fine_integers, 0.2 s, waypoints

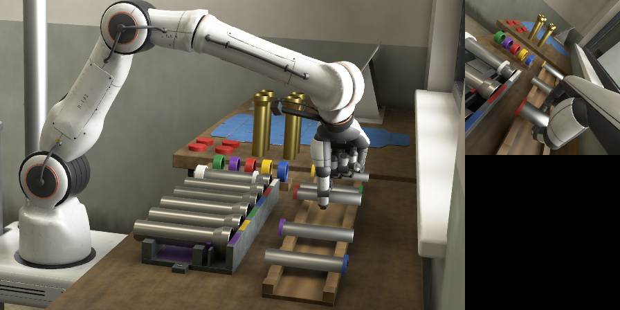R 614 131 50, 1 4 -100, 3 100 4, 21, tips 21 36 176, 22 94 178, 9 64 89, -14 60 80, -32 59 72. Camera 750 -1450 495, -20 95 -23, 97 22 5
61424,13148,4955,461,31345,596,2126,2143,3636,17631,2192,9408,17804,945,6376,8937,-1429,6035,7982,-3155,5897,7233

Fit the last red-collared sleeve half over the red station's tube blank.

61092,13256,7439,1556,31302,549,644,2252,5086,17317,2370,8088,17464,947,6357,8956,-1455,6059,7971,-3104,5896,7225
